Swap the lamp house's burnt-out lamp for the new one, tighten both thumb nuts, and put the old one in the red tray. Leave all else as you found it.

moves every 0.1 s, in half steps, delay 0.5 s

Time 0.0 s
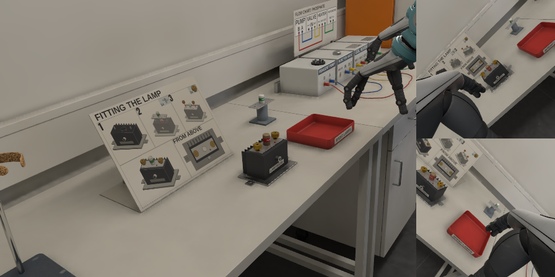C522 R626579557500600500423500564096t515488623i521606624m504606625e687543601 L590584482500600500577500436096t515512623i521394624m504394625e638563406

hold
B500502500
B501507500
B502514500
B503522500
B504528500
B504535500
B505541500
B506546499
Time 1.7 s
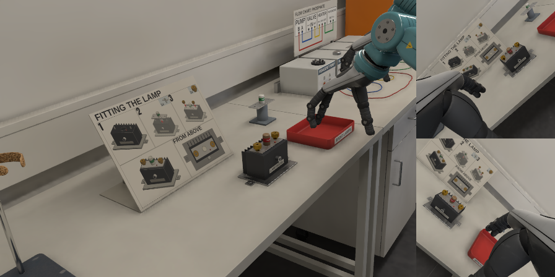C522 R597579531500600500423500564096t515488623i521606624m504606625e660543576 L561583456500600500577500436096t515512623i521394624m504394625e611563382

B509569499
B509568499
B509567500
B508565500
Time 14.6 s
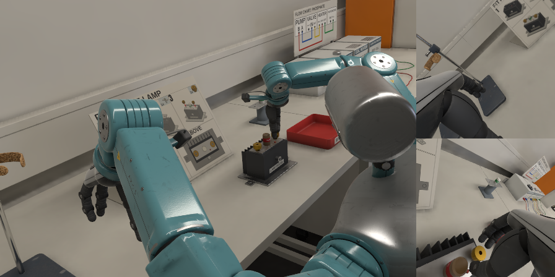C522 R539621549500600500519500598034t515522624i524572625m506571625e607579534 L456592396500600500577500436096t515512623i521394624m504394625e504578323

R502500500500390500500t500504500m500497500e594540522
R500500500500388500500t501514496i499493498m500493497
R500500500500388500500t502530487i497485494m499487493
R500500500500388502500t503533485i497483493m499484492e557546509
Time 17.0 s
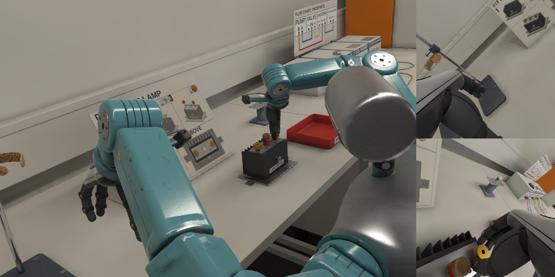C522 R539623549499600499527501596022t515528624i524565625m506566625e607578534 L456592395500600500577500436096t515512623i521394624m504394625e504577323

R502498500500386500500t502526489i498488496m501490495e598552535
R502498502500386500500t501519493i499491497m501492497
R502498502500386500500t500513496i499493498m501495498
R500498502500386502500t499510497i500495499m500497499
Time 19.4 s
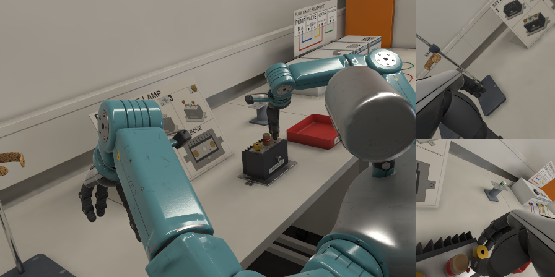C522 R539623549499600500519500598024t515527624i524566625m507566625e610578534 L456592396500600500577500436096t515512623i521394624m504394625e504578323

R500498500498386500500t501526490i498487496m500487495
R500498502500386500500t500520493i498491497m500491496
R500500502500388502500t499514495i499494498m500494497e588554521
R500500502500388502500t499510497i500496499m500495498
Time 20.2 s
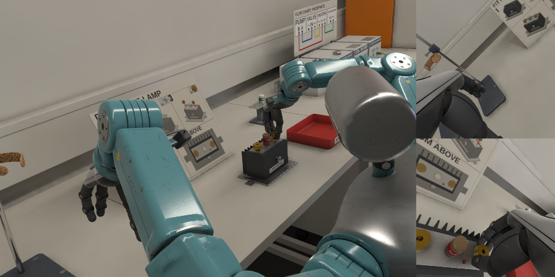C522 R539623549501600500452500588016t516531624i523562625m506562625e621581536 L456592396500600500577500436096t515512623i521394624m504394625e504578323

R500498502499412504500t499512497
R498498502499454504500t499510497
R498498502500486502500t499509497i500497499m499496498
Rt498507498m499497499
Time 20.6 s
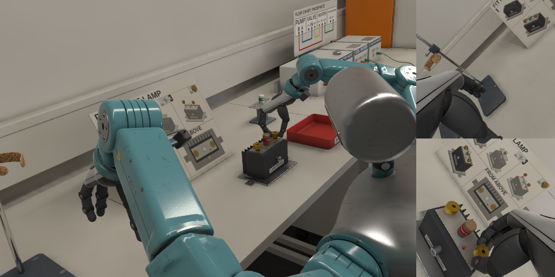C522 R539623549501600501404501526018t516530624i524563625m507563625e631592539 L456592396500600500577500436096t515512623i521394624m504394625e504578323

hold
R498500500500520500500t499504499i499499500m500498500
R498500500500560498500t500501500i499500500m501500500e527488491
R500502500500594500500t500499500i500501500m501501500
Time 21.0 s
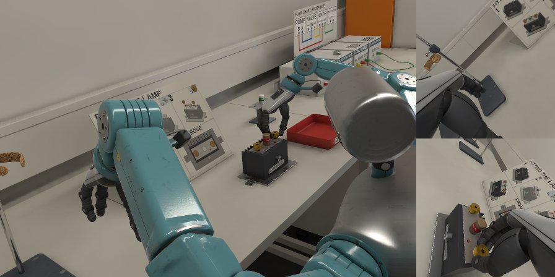C522 R539623549500600500403500477017t516530624i524563625m507563625e628596541 L456592396500600500577500436096t515512623i521394624m504394625e504578323

R500502500500604502500t501499500i500502500m500502500
R498500500500606502500t501498500i500502500m500502500e493464489
R498500500500610500500t501498500i500503500m500502500
R498498498500612500500t501500500i501500500m500500499
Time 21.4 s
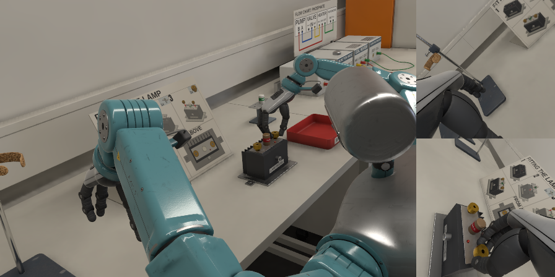C522 R539623549500600500401500488018t516530624i524563625m506563625e628596541 L456592396500600500577500436096t515512623i521394624m504394625e504578323

R498498500500612500500t500501500i500499500e430442481
R500500500500612500500t499500500i500499500m500501500
R500500500500612500500i500501500m500501501
R498502500500612498500t499501500i500498500m500498501e399468471
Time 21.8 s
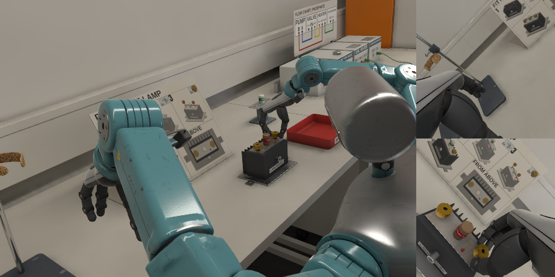C522 R539623549500600500420500560023t516527624i524566625m507566625e631591539 L456592396500600500577500436096t515512623i521394624m504394625e504578323

R498502498500612498500t500508498i499497499m500498499
R498500498500584498500t502523493i498490497m499491496e426476466
R500500500500502498500t504533486i498486495m499487493
R502498500500426500500t504532486i498485495m499485494
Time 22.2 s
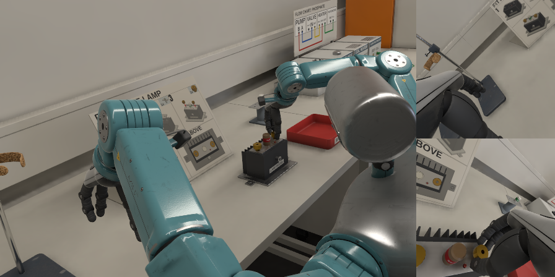C522 R539623549499600500490500599024t516527625i524566625m507566625e617580535 L456592396500600500577500436096t515512623i521394624m504394625e504578323

R504498501498394500500i498486495
R502498502500388500500t503530487
R502498502500386500500t502527489i498488496m500489495
R502498502500386500500t502522492i499491498m500492497
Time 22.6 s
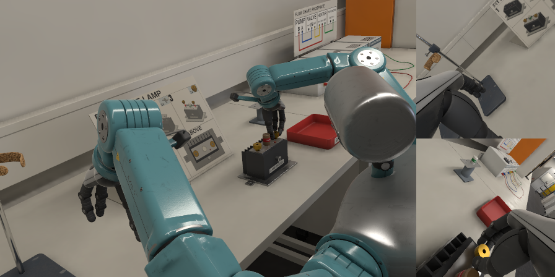C522 R538623549500600500552500585017t514531624i523563624m506564624e598574529 L456592396500600500577500436096t515512623i521394624m504394625e504578323

R502500502500386500500t501517494i499493498m500494498
R502500502500386502500t500513496i499495499m500496499
R502500502500388502500t499509498i499497499m501498499e541544509
R500500502500392502500t499506498i500498499m501499499
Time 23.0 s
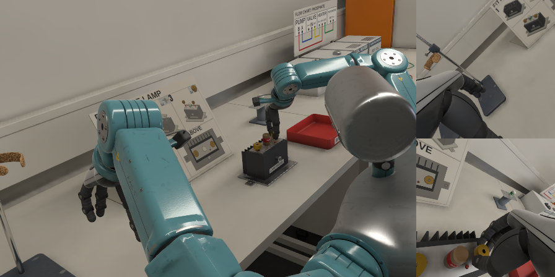C522 R539623549500600500480500598015t516532624i523562624m505563624e614578534 L456592395500600500577500436096t515512623i521394624m504394625e504578323

R499500504500392500500t498505498
R499500504500406502500t499504499
R498500502500478502500t500502500i499499500m500499500
R500500502500558502500t500500501i499501500m500500501e519488492
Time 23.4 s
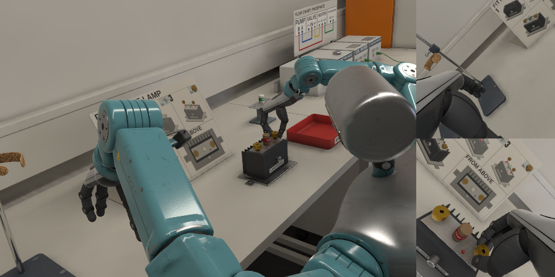C522 R539623549501600500414500552017t516531624i524563625m506563625e630590539 L456592396500600500577500436096t515512623i521394624m504394625e504578323

R500500500500598500500t500499500i500502500m500502500
R498500498500606500500i500502500m500502500
R498500498500608502500t501498499i500502500m500503499e477454487
R498498500500610502500t501500499i500500501m500501500
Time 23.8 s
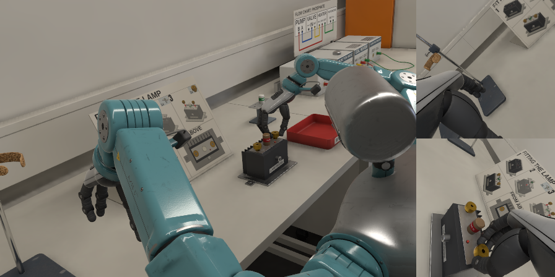C522 R539623549500600500401500488019t516530624i524563625m507564624e629595541 L456592396500600500577500436096t515512623i521394624m504394625e504578323

R498498500500612500500i500499500m500499500
R498500500500612500500t500501500
R498500500502612500500e407448472
R498500498500612498500t499498501m500500501
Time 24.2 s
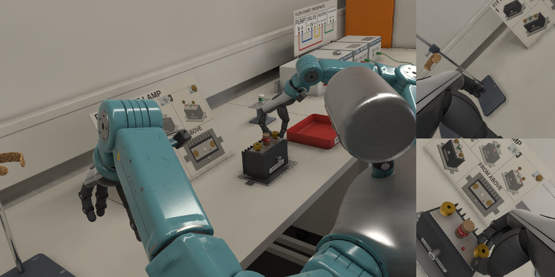C522 R539623549501600500411501545022t515528624i524565625m507566625e631591539 L456592396500600500577500436096t515512623i521394624m504394625e504578323

R498500498500612498500t499502500
R498502498500606498500t501518495i499492498m499492497e407488470
R498502498500538498500t504536485i498483494m499483492e466486482
R500500500500450500500t506542478i497479492m499480490
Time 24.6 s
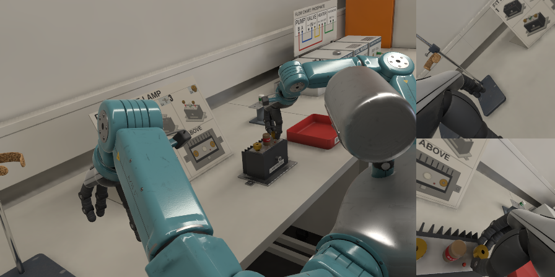C522 R539623549499600500482500598023t516527624i524565625m507566624e619581536 L456592396500600500577500436096t515512623i521394624m504394625e504578323

R502498500498400502500t505534484i498483494m499483492
R502498502498388500500t504530487i498485495m499485494e599526531
R502498502500386500500t503527489i498487496m500488495
R502500500500386500500t502521492i498491497m501492497
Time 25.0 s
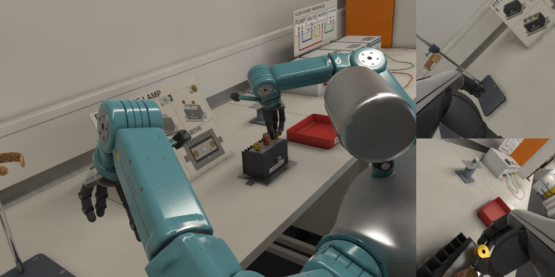C522 R538623549500600501554499584017t514531623i523563624m506564624e599575530 L456592396500600500577500436096t515512623i521394624m504394625e504578323

R500500502500386500500t501515495i498494498m500495498
R500500502500386500500t500510497i499496499m500497499
R500500502500388502500t500506498i499498499m500498499
R500500502498390502500t499505499i500498500m500499500e527540509
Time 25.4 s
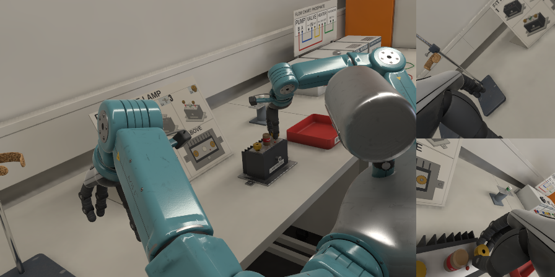C522 R539623549500600500488500599015t515531624i524561624m505562624e612576533 L456592395500600500577500436096t515512623i521394624m504394625e504578323

R500500502498392502500t500507498m500498499
R500500502500394502500t500511497i499495499m500496499
R500500502500446502500t500505499i499498499m500498499
R500500502500530502500t500499500i500500499m500501500e515490494
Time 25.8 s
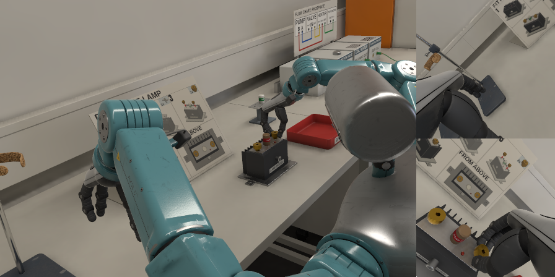C522 R539623549501600500419501558017t516531624i524562625m506563625e629588538 L456592396500600500577500436096t515512623i521394624m504394625e504578323

R500500500500586500500i500501500
R500500498500604500500t500498500i500502500m500502500
R500500498500608502500t500498500i500502500m500502500
R500498500502610502500t500497500i500502500m500503500e465454488
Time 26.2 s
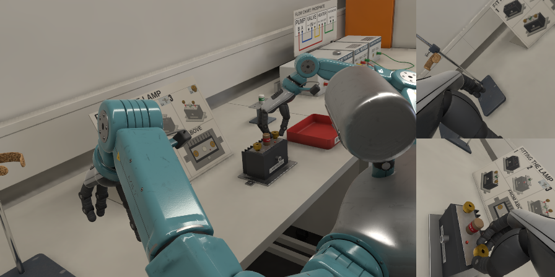C522 R539623549501600500401501488018t516530624i524563625m506563625e630595541 L456592396500600500577500436096t515512623i521394624m504394625e504578323

R498498500502612500500t500500499i500499500m500500499
R496498499500612500500t500501500i500499500m500499500e419460490
R496500499500612500500t500501500i499500500m500499500
R498502500500612500500t500500501i500501500m500500501e403456471
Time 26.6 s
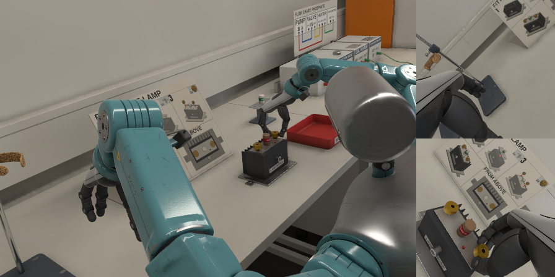C522 R539623549501600500407501538022t516528624i524565625m506565625e632591539 L456592396500600500577500436096t515512623i521394624m504394625e504578323

R498500498500612500500t500498501i500498501m500498501
R498500498500612500500t500510498i500495499m500496499e404476466
R498502498500570498500t503530489i498485495m499486494e440476468
R498500500500482498500t505542479i497479491m499480490
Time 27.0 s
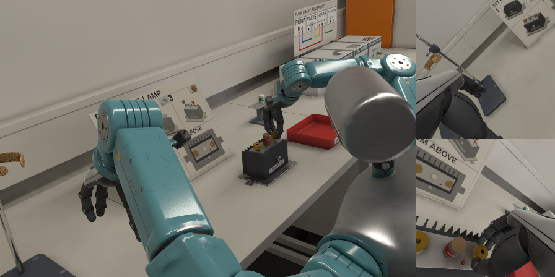C522 R539622549500600500474500597023t516527624i524565625m506566624e620582537 L456592396500600500577500436096t515512623i521394624m504394625e504578323

R502498500500416500500t505534484i497483493m499483492
R504498501500392502500t504526489i498486495m500486494
R502498500500388500500t502520493i498490497m500491497
R500498500500386500500t501516495i499492498m500493498
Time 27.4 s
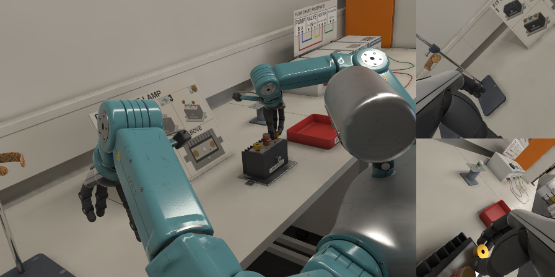C522 R539623549500600500551500586018t515530624i524563625m506564625e600575531 L456592396500600500577500436096t515512623i521394624m504394625e504578323

R500500502498386500500t500511497i499495499m500495498e590550522
R502500502498388500500t499507498i499496499m500497499
R500500502500390502500t499505499i499497499m500498499
R500500502500390502500t499504499i499498499m500498499
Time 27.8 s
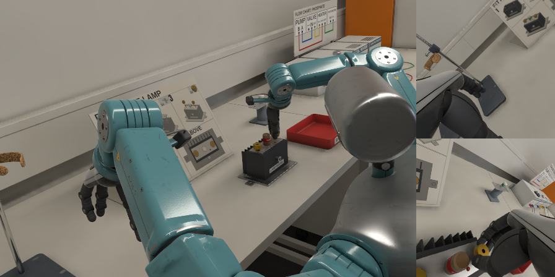C522 R539623549500600500496500600015t516532623i524562625m506562624e610576533 L456592396500600500577500436096t515512623i521394624m504394625e504578323

R500500502500392502500t499507498i499497499m500497499
R499500504498394500500t500510498i499495499m500496499
R499500504498406502500t500513496i499493498m500495498
R500500502500444502500
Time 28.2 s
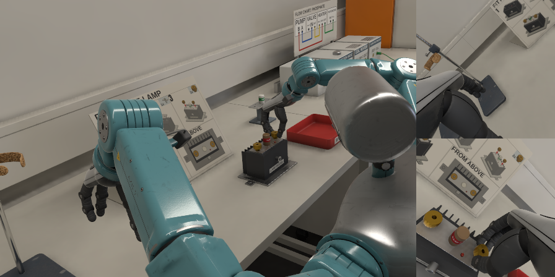C522 R539622549501600500424501565017t516531624i524563625m506563625e628586538 L456592396500600500577500436096t515512623i521394624m504394625e504578323

R500500502500480502500m500494498
Rt499511497m500495498
hold
R498500502500514500500t499507498i499495499m500497499
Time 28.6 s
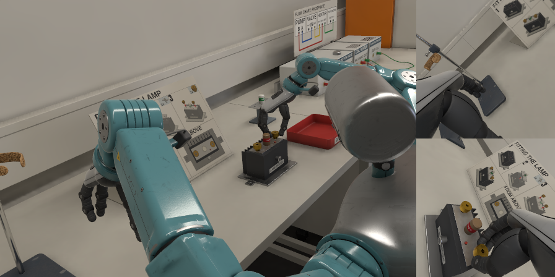C522 R539622549501600500400501492017t516530624i523563625m506563625e630595541 L456592396500600500577500436096t515512623i521394624m504394625e504578323

R500500502500554498500t500502500i500499500m500499500
R500502502500588500500t500499500i500501500m500501500e532480488
R500502500500604500500i500502500m500502500
R500500498500606500500t501499500i500502500m500502500
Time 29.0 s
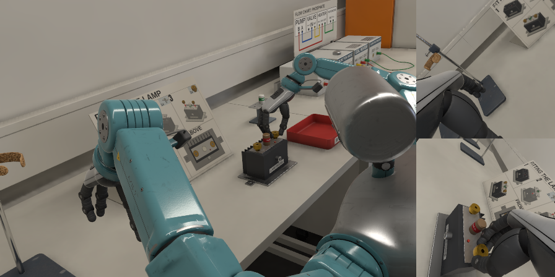C522 R539622549500600500403500476017t517531624i524563625m506563625e628596541 L456592396500600500577500436096t515512623i521394624m504394625e504578323

R498500498500608502500t501498500i500502500m500503500
R498498498500610502500t501500500i500501500m500501500e451448486
R498498500500612500500
R498500500500612500500t500501500
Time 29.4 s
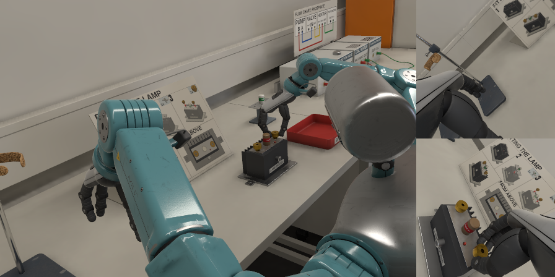C522 R539623549500600500402500521020t516529624i524564625m506564625e631594540 L456592396500600500577500436096t515512623i521394624m504394625e504578323

R498502500500612500500e405452474
R498502500500612498500t498500500i500497500m500498500
R498500500500612498500t499505499
R498502498500598498500t501518495i499492498m500493498e414478465
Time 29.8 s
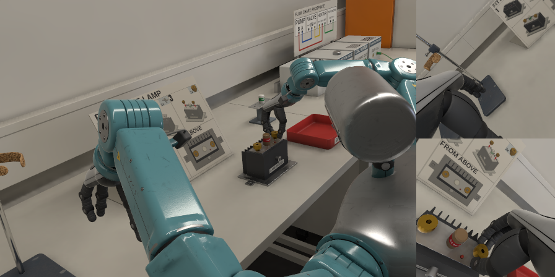C522 R539622549500600500447500585024t517528624i524566625m506566625e627586538 L456592396500600500577500436096t515512623i521394624m504394625e504578323

R498502498500520498500t503530488i498487495m499488494
R500498500500438500500t503524491i498491496m499490495
R504498502498396502500t503522493i498490497m500489496
R504498502500388500500
